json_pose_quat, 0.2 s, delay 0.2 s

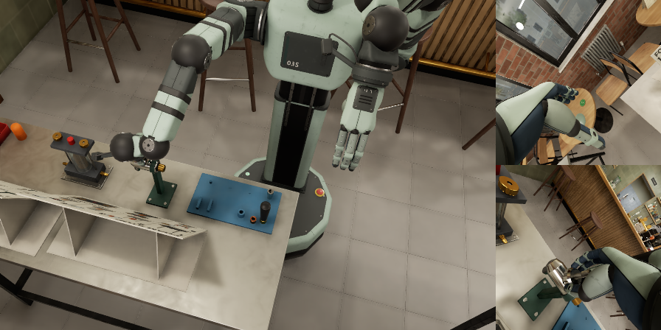R 464 -377 184, 0 1 -100, -99 -17 0, 26, tips 11 20 104, 21 59 105, 5 60 105, -8 36 47. L 551 113 552, 0 0 -100, -100 0 0, 81, tips 13 10 103, 18 -89 104, 3 -89 105, -11 -90 102. Base. Camera 1042 43 1126, -56 -12 -82, -27 96 4
{"right": {"position": [0.464, -0.377, 0.184], "rotation": [0.004, -0.764, 0.645, 0.004], "gripper": 0.026, "thumb": [0.011, 0.020, 0.104], "index": [0.021, 0.059, 0.105], "middle": [0.005, 0.060, 0.105], "ring": [-0.008, 0.036, 0.047]}, "left": {"position": [0.551, 0.113, 0.552], "rotation": [0.000, 0.707, -0.707, -0.001], "gripper": 0.081, "thumb": [0.013, 0.010, 0.103], "index": [0.018, -0.089, 0.104], "middle": [0.003, -0.089, 0.105], "ring": [-0.011, -0.090, 0.102]}, "base": [0.000, 0.000, 0.000]}

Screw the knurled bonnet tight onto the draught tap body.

{"right": {"position": [0.464, -0.376, 0.185], "rotation": [0.004, -0.763, 0.647, 0.004], "gripper": 0.028, "thumb": [0.011, 0.019, 0.104], "index": [0.021, 0.060, 0.105], "middle": [0.005, 0.062, 0.105]}, "left": {"rotation": [0.001, 0.707, -0.707, -0.002]}}
